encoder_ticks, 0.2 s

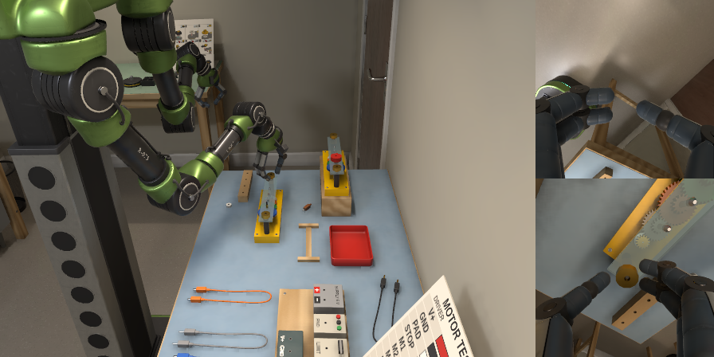R joints -62 23 86 -11 -71 -163, 376 286 99, 0 0 -100, -71 -70 0, 31, tips 0 -25 146, 12 24 147, -12 23 147. L joints 95 22 94 35 -95 127, 100 759 142, 0 0 -100, 85 53 0, 22, tips 0 20 130, 12 -19 130, -12 -19 131. Torso joints 596. Base. Camera 499 -1005 851, -9 85 -51, 100 7 -5
1346,2308,3028,1918,1244,195,31,0,-25,146,12,24,147,-12,23,147,3125,2303,3122,2447,970,3496,22,0,20,130,12,-19,130,-12,-19,131,596,0,0,2048

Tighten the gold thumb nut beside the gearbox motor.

1346,2308,3029,1918,1244,196,22,0,-20,146,12,19,147,-12,18,147,3125,2303,3122,2447,970,3496,22,0,20,130,12,-19,130,-12,-19,131,596,0,0,2048
